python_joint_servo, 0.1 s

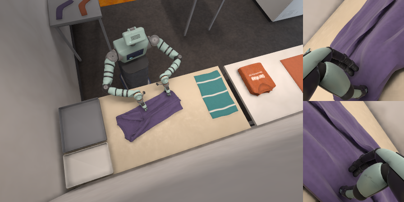R joints 80 53 -61 95 72 -80 80, 644 -148 17, 0 0 -100, 99 11 0, 31, tips 13 18 105, 18 61 105, 4 61 105. L joints 77 49 -57 103 72 -101 104, 609 131 20, 0 0 -100, -99 -10 0, 31, tips 13 -18 104, 18 -61 105, 3 -61 106. Torso joints 141. Base. Camera 1051 -320 1430, -29 18 -94, 46 89 3
right.servo_j([1.390, 0.929, -1.065, 1.653, 1.259, -1.397, 1.389])
right.gripper.move(0.031)
right.move_thumb(0.013, 0.018, 0.105)
right.move_index(0.018, 0.061, 0.105)
right.move_middle(0.004, 0.061, 0.105)
left.servo_j([1.340, 0.862, -0.995, 1.796, 1.262, -1.760, 1.807])
left.gripper.move(0.031)
left.move_thumb(0.013, -0.018, 0.104)
left.move_index(0.018, -0.061, 0.105)
left.move_middle(0.003, -0.061, 0.106)
torso.move(0.141)
base.move(0.000, 0.000, 0.000)

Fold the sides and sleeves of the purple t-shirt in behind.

right.servo_j([1.382, 0.947, -1.065, 1.699, 1.261, -1.416, 1.421])
right.gripper.move(0.032)
right.move_thumb(0.013, 0.018, 0.104)
left.servo_j([1.337, 0.869, -0.997, 1.822, 1.269, -1.776, 1.829])
left.move_thumb(0.013, -0.017, 0.104)
left.move_index(0.018, -0.061, 0.106)
